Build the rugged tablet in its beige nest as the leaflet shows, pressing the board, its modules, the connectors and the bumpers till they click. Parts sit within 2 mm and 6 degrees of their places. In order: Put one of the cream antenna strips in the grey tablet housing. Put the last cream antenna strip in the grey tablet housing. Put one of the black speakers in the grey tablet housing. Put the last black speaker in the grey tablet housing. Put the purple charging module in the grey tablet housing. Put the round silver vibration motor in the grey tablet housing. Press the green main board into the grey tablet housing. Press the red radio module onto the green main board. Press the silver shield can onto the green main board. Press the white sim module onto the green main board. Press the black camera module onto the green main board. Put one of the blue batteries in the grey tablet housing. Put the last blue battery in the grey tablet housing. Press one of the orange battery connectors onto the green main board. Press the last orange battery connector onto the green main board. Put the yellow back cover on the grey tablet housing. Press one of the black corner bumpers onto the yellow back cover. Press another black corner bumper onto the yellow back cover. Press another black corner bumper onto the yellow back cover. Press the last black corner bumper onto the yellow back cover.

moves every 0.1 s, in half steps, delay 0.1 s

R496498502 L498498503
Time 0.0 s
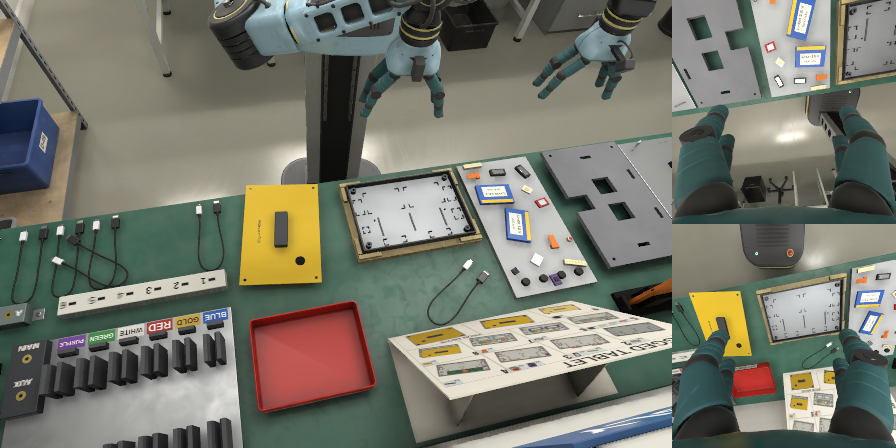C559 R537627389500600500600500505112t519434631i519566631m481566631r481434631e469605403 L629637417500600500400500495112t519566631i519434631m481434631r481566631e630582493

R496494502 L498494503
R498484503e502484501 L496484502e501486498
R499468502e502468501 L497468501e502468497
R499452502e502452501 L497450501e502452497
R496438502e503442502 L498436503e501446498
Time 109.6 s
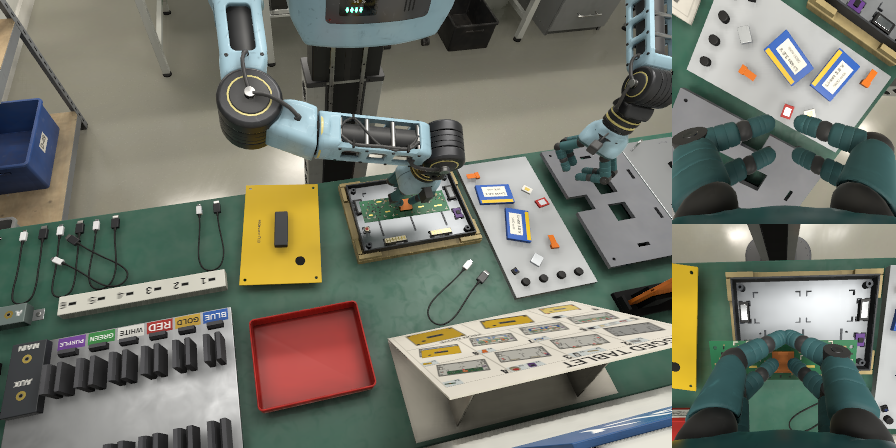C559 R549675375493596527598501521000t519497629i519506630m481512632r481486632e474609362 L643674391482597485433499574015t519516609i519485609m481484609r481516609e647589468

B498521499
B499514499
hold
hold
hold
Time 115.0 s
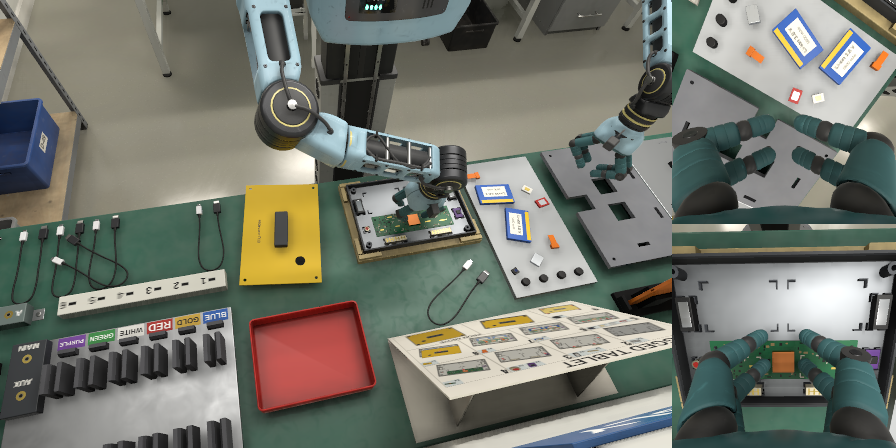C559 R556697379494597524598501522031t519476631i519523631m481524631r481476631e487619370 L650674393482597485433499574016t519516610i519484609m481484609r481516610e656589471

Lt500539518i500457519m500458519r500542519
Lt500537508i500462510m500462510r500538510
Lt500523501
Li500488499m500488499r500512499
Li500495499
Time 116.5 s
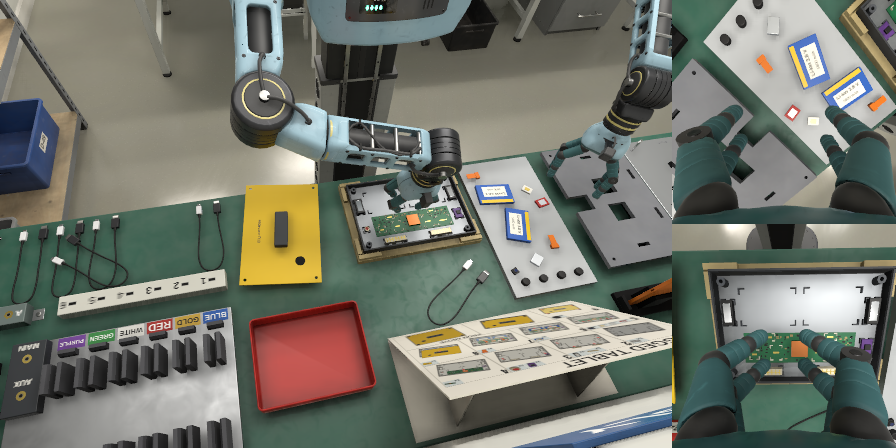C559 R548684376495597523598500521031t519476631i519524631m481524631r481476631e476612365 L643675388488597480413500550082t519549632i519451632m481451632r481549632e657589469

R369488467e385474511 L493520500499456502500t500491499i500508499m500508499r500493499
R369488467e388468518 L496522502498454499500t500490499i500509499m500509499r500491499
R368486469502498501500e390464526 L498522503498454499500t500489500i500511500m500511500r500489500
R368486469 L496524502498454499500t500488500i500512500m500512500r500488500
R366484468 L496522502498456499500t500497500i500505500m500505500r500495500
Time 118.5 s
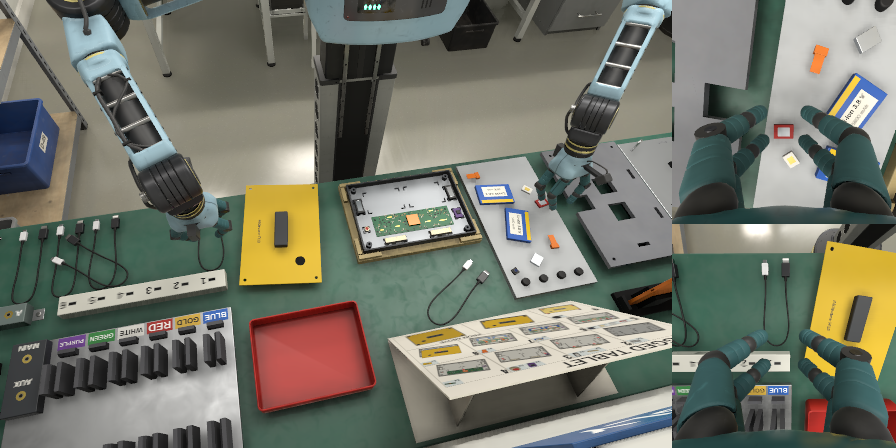C559 R445674349495597524597500522031t519476631i519524631m481524631r481476631e413593398 L642693388510597476407500462034t519525631i519475631m481475631r481525631e658593458

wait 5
R502500501
hold
hold
R501498503
hold
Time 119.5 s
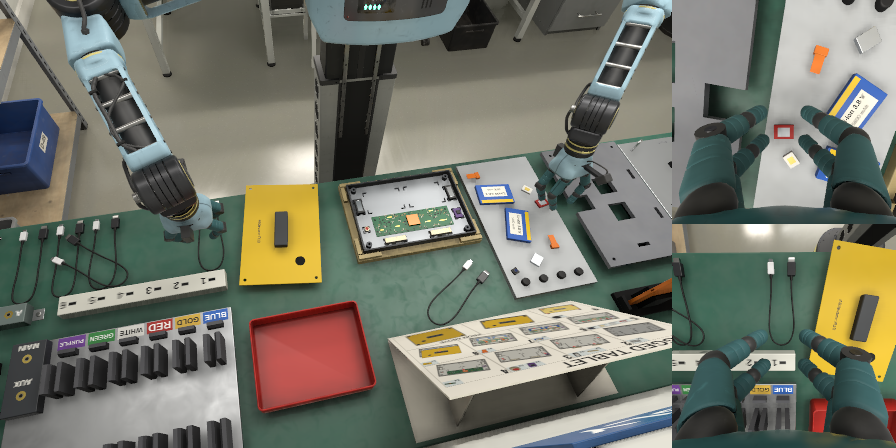C559 R444674349494597524597500522031t519476631i519524631m481524631r481476631e413593398 L642693388510597476407500462034t519525631i519475631m481475631r481525631e658593458

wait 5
L500516504
L499530506
L499536506
L498534503
L499524502
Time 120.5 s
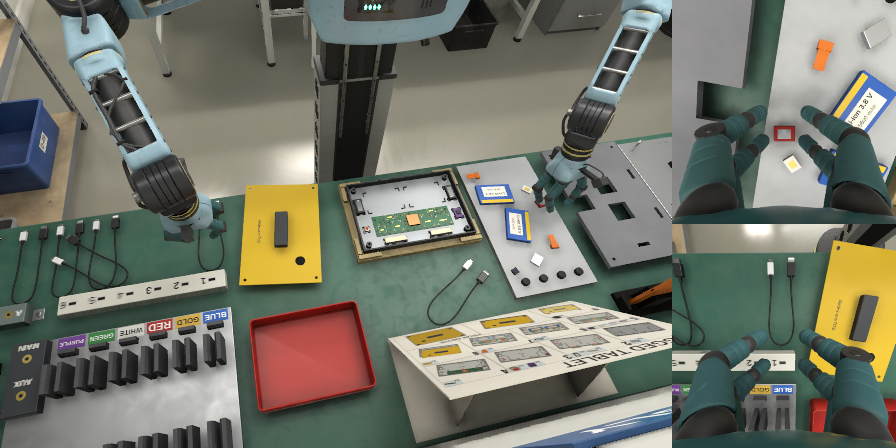C559 R444674349494597524597500522031t519476631i519524631m481524631r481476631e413593398 L642697388509597476407500462034t519525631i519475631m481475631r481525631e658594456

L498516503
L499508502498500499500
hold
hold
Lt500495500i500505500m500505500r500495500
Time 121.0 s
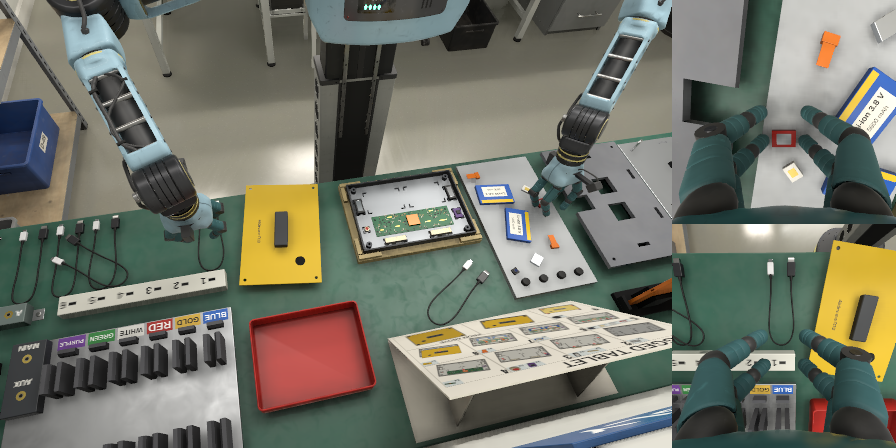C559 R444674349494597524597500522031t519476631i519524631m481524631r481476631e413593399 L642701388510597476407500462034t519525631i519475631m481475631r481525631e658596454

hold
Lt500495500m500505500
Lt500495500i500505500m500505500r500495500
Lt500495500i500504500m500505500r500496500
Lt500495500i500504500m500505500r500496500
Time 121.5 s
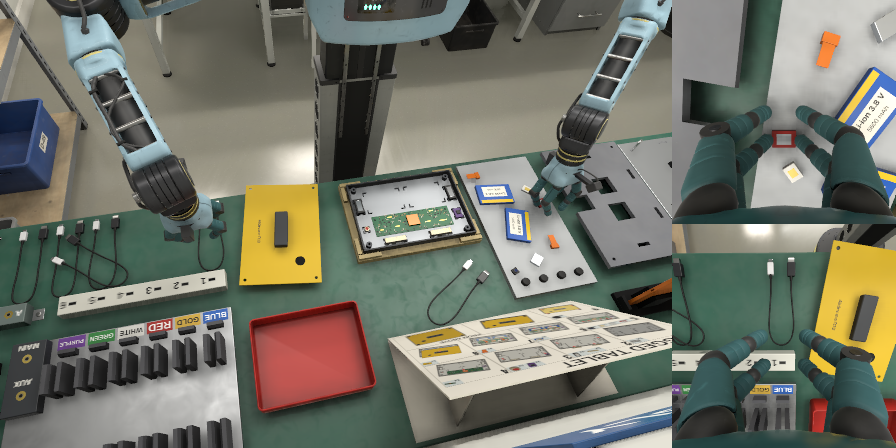C559 R444674349494597524597500522031t519476631i519524631m481524631r481476631e413593398 L642701388510597476407500462023t519519631i519480631m481481631r481520631e658596454

Lt500495500i500504500m500500499r500495500
Lt500495500i500504500m500500499r500495500
L501500503t500495500i500504500r500495500
Lt500495500i500504500r500494500
Lt500495500i500504500m500500501r500494500
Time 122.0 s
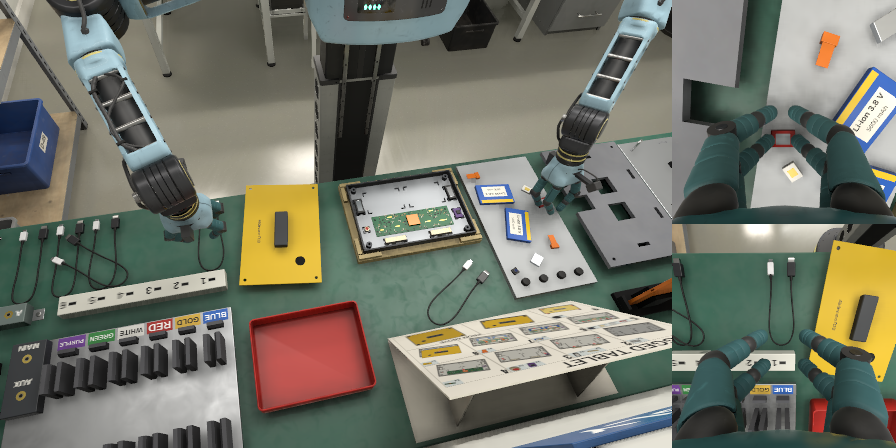C559 R444674349494597524597500522031t519476631i519524631m481524631r481476631e413593398 L642700388510597476407500462009t519511631i519486631m481482631r481515631e658596454

Lt500495499i500504500m500499500r500494499
Lt500496500i500504500r500493499
Li500504500r500493499
Li500505500r500499500
Lt500496498i500505497m500506498r500494497
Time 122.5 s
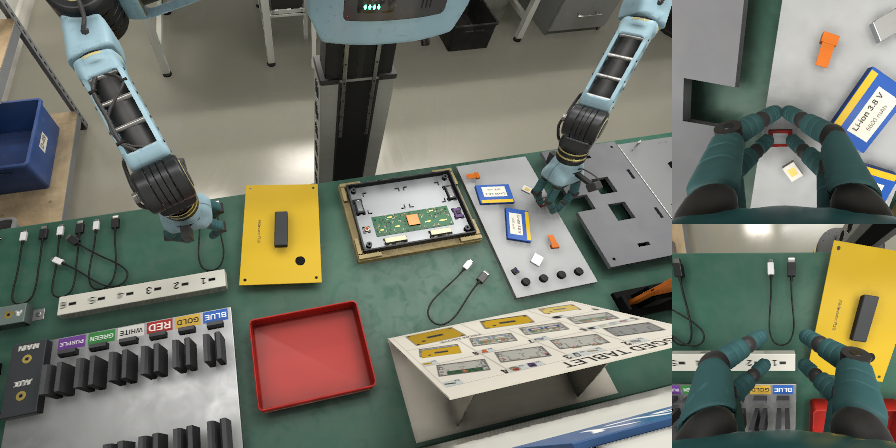C559 R444674349494597524597500522031t519476631i519524631m481524631r481476631e413593398 L642700388510597476407500462000t519505631i519491631m481481631r481509631e658596454

Lt500487492i500519489m500521491r500480489
Lt500477484i500533476m500536480r500466476
Lt500472478i500540465m500545468r500458464
Lt500473480
hold
L501498503
L501490503
L502476501
L500462500
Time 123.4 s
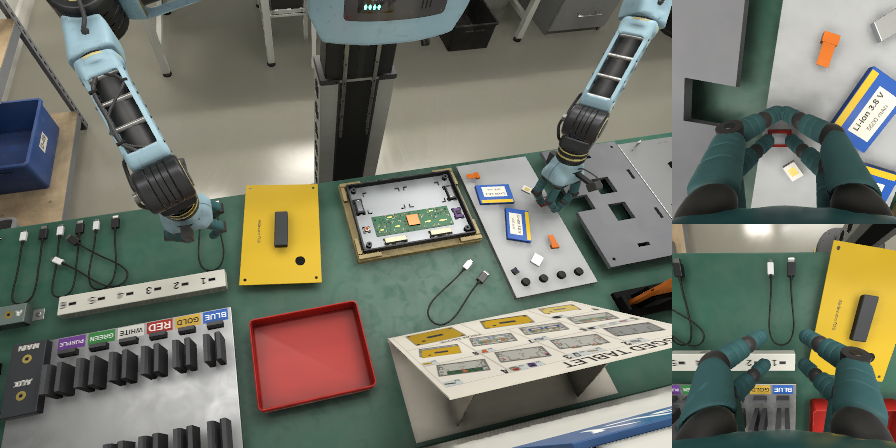C559 R444674349494597524597500522031t519476631i519524631m481524631r481476631e413593398 L642700388510597476407500462000t519502629i519493630m481481631r481509631e658595455

L497456501
L499458502
L499468502
L501480503
hold
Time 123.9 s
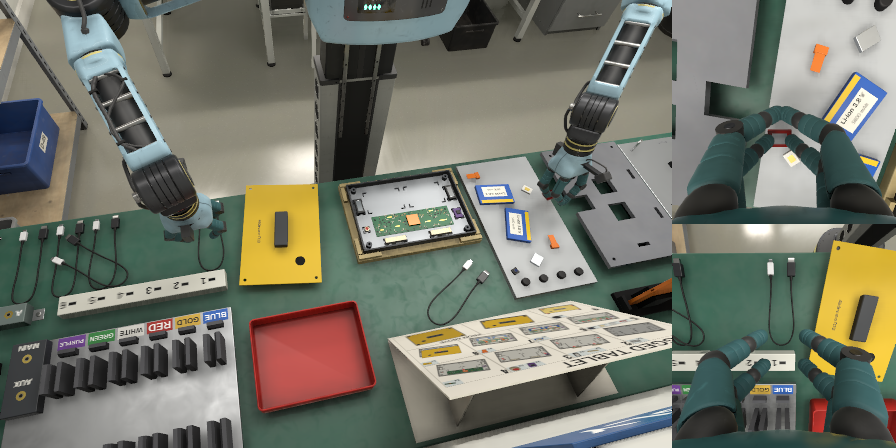C559 R444674349494597524597500522031t519476631i519524631m481524631r481476631e413593398 L642692388510596476407500462000t519502629i519493630m481481631r481509631e658593459

hold
hold
L499484502
L494470499
L474460494500502500500
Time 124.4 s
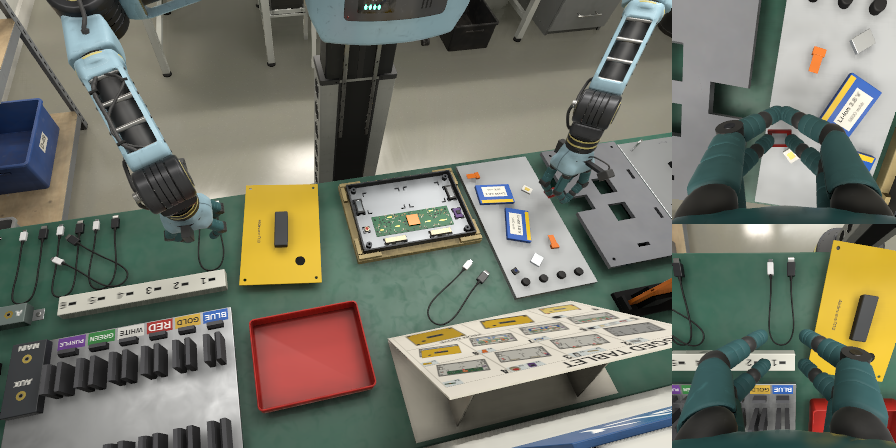C559 R444674349494597524597500522031t519476631i519524631m481524631r481476631e413593398 L642691388510597476407500462000t519502629i519493630m481481631r481509631e658592460

L447460488500504500500
L414472480500506500500
L391484473500508500500e501516431
L374494470500510500500e498518408
L370498468500510500500
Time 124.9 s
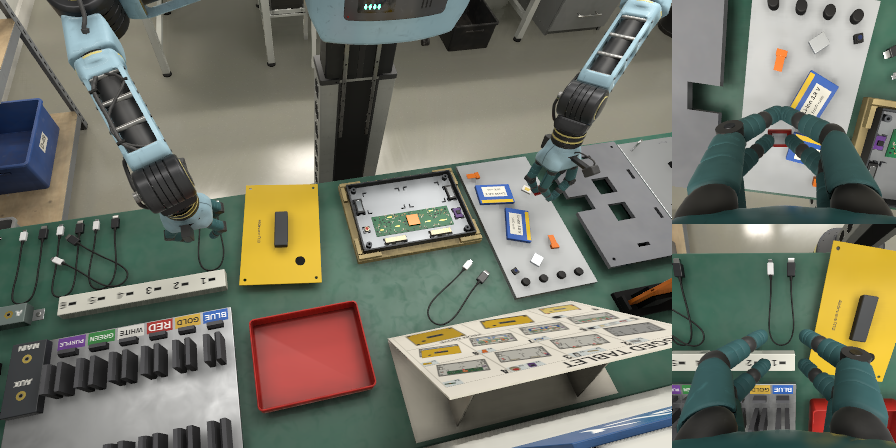C559 R444673349494597524597500522031t519476631i519524631m481524631r481476631e413593398 L627684384509596475406500466000t519502629i519493630m481481631r481509631e658593456

L368500469500510500500
L365500470502510501500
L365498470501510503500
L366498468499510502500e446530378
L368500469499510502500
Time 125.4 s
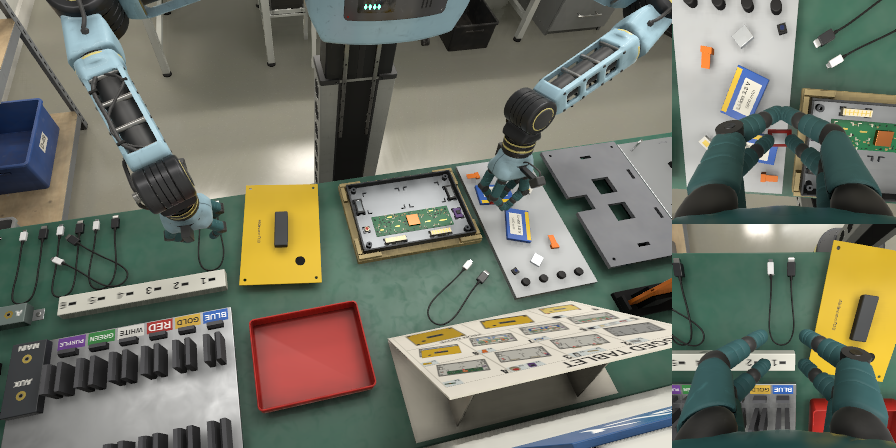C559 R444674349494597524597500522031t519476631i519524631m481524631r481476631e413593398 L599684377508597475404500472000t519502629i519493630m481481631r481509631e654599432

L374506470500510500500
L398524477499508502500
L427546485499506502500
L462554494499504502500
L484550500
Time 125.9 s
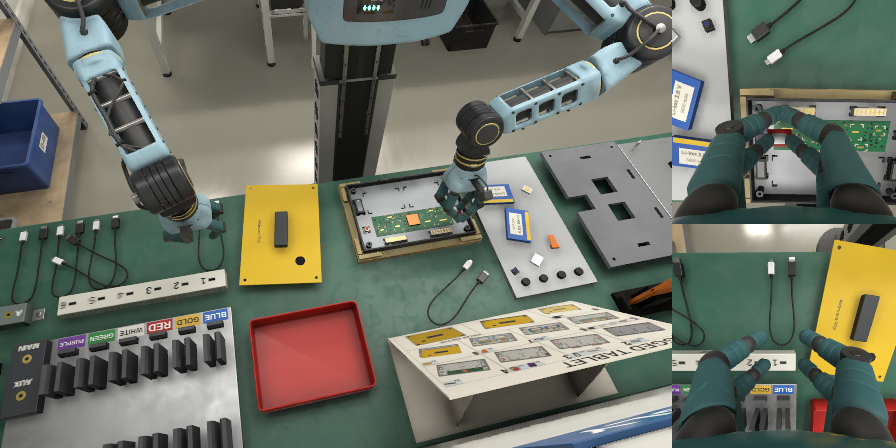C559 R443674348494597524597500522031t519476631i519524631m481524631r481476631e413593399 L577689371506597475402501478000t519502629i519493630m481481631r481509631e641606412

L499534502
hold
hold
hold
hold
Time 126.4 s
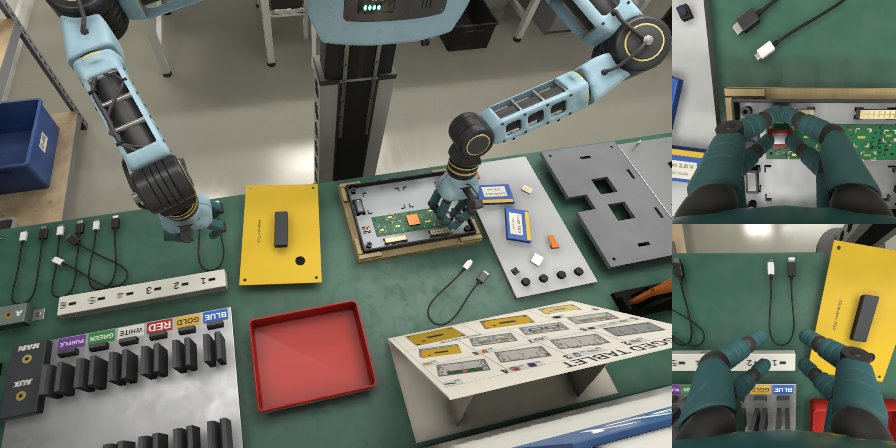C559 R444674349494597524597500522031t519476631i519524631m481524631r481476631e413593399 L576694371506597475402500479000t519502629i519493630m481481631r481509631e638610410

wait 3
L498504503
L495508504
L496508502500502500500
L499508502
L501508503
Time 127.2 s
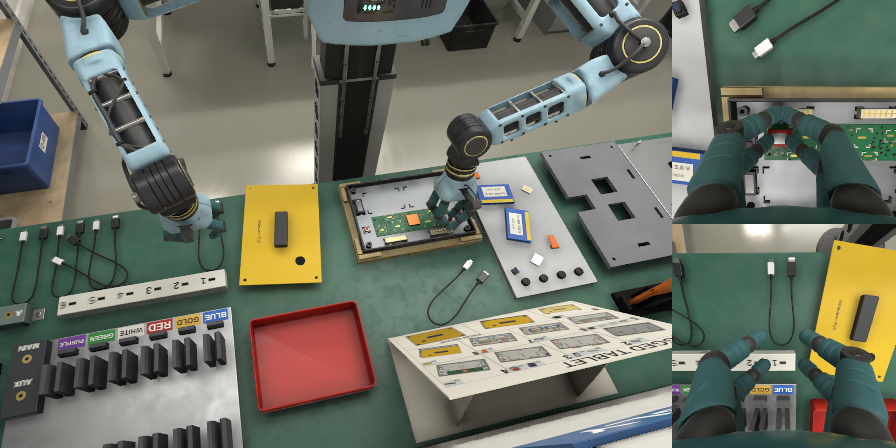C559 R444674349494597524597500522031t519476631i519524631m481524631r481476631e413593399 L575696371506597475402500479000t519502629i519493630m481481631r481509631e637611410

L501508503
L501508503
L502506501
L502506501
L501506503
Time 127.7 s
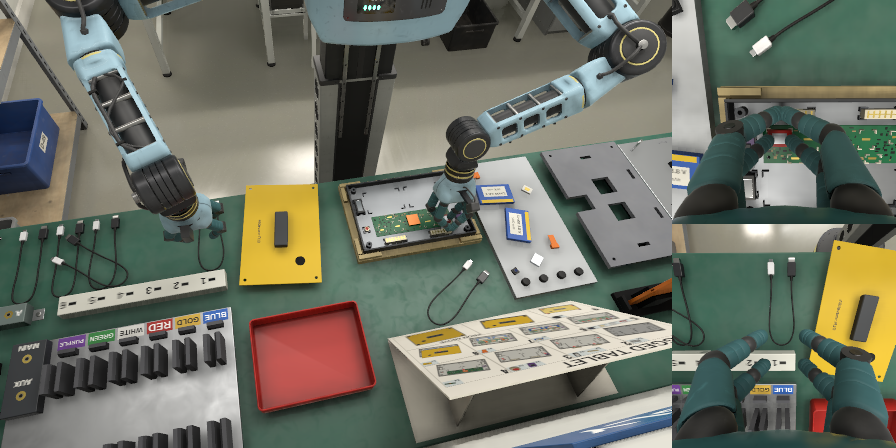C559 R444674349494597524597500522031t519476631i519524631m481524631r481476631e413593399 L575697371506597475402500480000t519502629i519493630m481481631r481509631e637611410

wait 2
L502502501
L502500501t500475481i500539466m500544469
L502498501t500484489i500529479m500536480r500468477
Lt500505499i500505495m500514495r500493494
Lt500521502i500485501m500496500r500513500
Lt500521502i500482502m500493500r500517500
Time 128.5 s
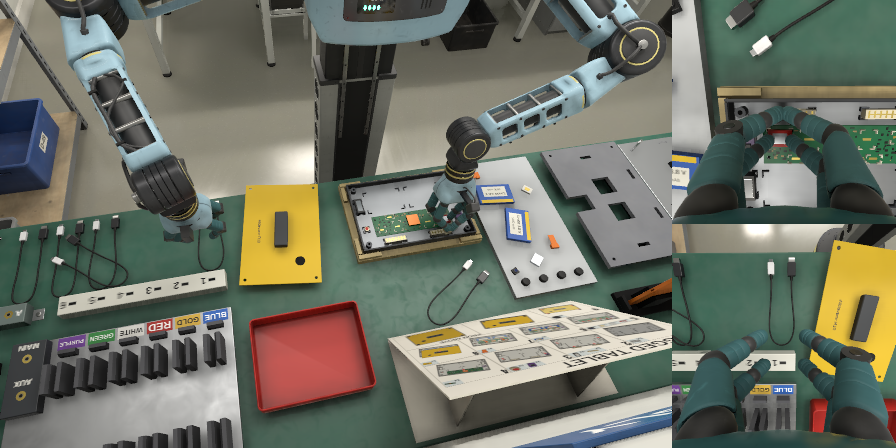C559 R444674348494597524597500522031t519476631i519524631m481524631r481476631e413593399 L575697371505597475402500479000t519506629i519494629m481482630r481510630e637612410

Lm500491501r500517501
Lm500495501r500509501
L501500503i500496500r500502500
L501498503
L501486503
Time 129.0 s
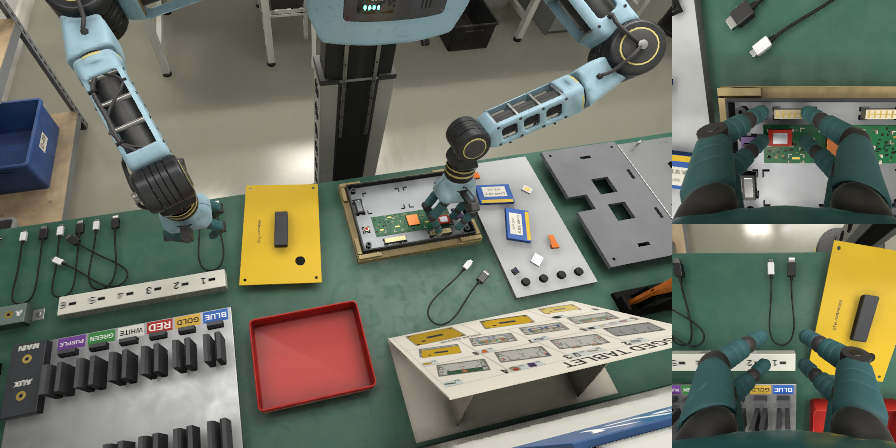C559 R444674349494597524598500522031t519476631i519524631m481524631r481476631e413593399 L575697371505597475402500480033t519525631i519476631m481475631r481526631e637612410

L502468501
L507446500500502500500
L515432497500506500500e522460506
L538438487500518500500e536450518
L561452475500532500500
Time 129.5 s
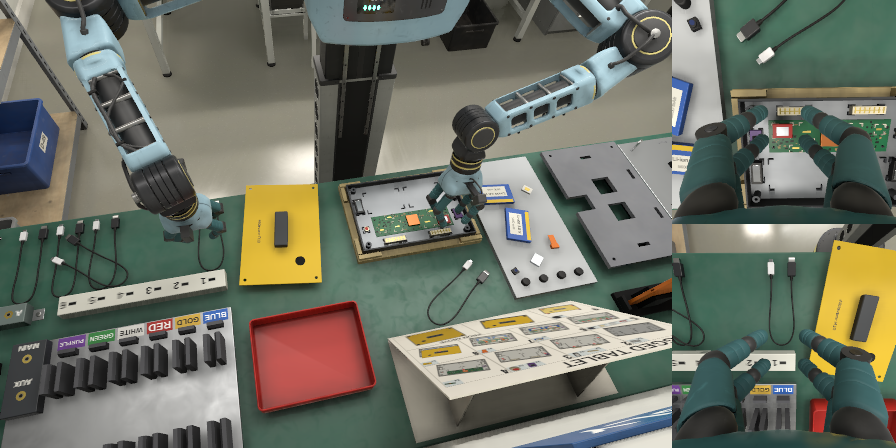C559 R444674349494597524597500522031t519476631i519524631m481524631r481476631e413593399 L576688371505597475402500482033t519525631i519476631m481475631r481525631e639608411

L577472467500542500500
L587488463500546500500t500499500i500501500m500502500r500499500
L588496461500546500500i500500501m500501500
L588498461500546500500i500500501
L588498461498546499500i500499500
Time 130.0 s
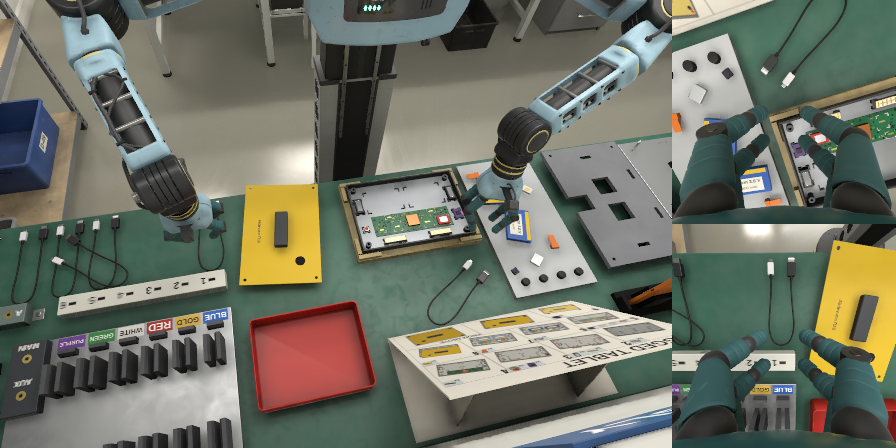C559 R444674349494597524598500522031t519476631i519524631m481524631r481476631e413593399 L592684363497597475401500512032t519524631i519476631m481476631r481524631e648599419

L588498461498546499500i500500499
L588498461497546501500
L587498463497548501500
L588498461497548501500
L587500463498546499500
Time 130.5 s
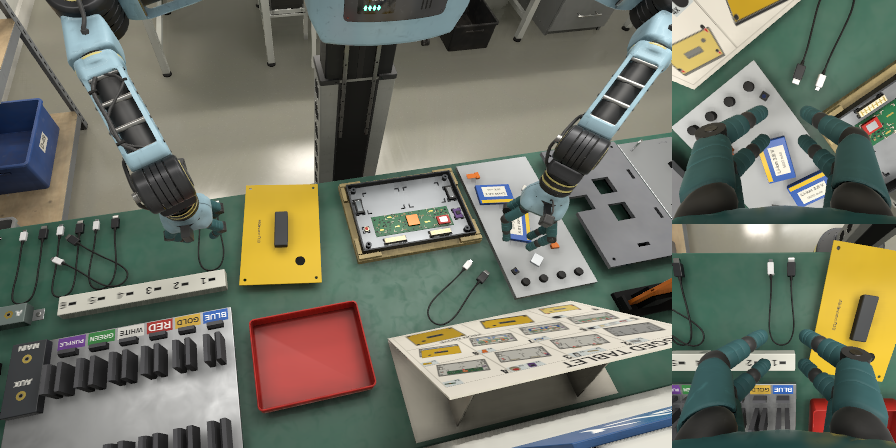C559 R444674349494597524597500522031t519476631i519524631m481524631r481476631e413593399 L610684355488597477411500545032t519524631i519476631m481476631r481524631e652595426

L579516465498542499500
L566534471498536499500
L543546481498524499500e485518475
L523548493
L507534500
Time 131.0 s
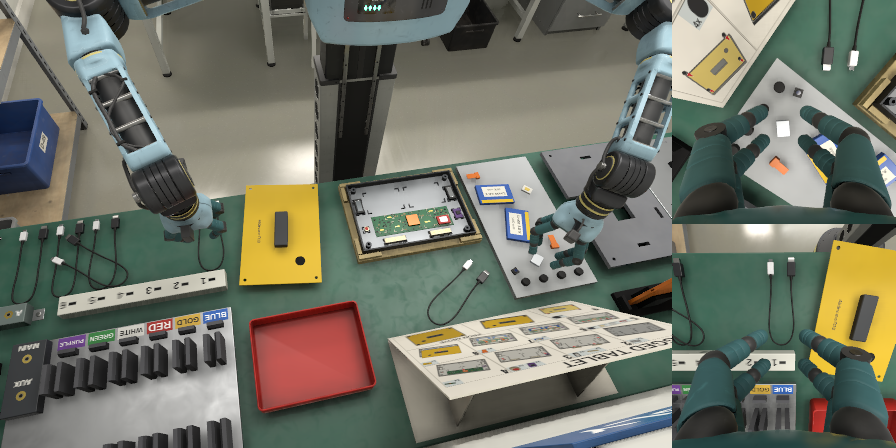C559 R444673348494597524597500522031t519476631i519524631m481524631r481476631e413593399 L624689348482597481425500566032t519524631i519476631m481476631r481524631e651597424

L502518501498502499500
hold
hold
hold
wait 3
L500488504500494500500t500497500i500503500m500505499r500496500
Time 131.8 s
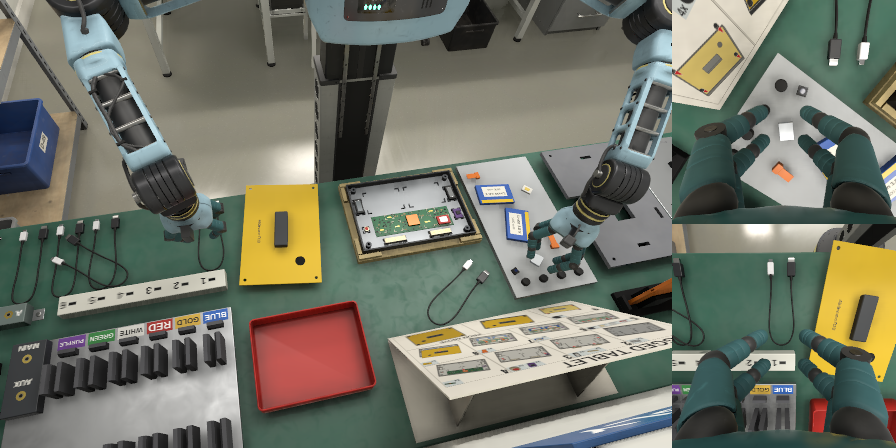C559 R444674349494597524597500522031t519476631i519524631m481524631r481476631e413593399 L625693348483597480426500567032t519524631i519476631m481476631r481524631e650599422

L499480506500488500500t500490497i500514496m500516495r500485496
L499490506500484500500t500496499i500505499m500507498r500494498
L499506506500484500500t500488496i500518494m500518493r500482493
L500514504500488500500t500504502i500495502m500493502r500506502
hold
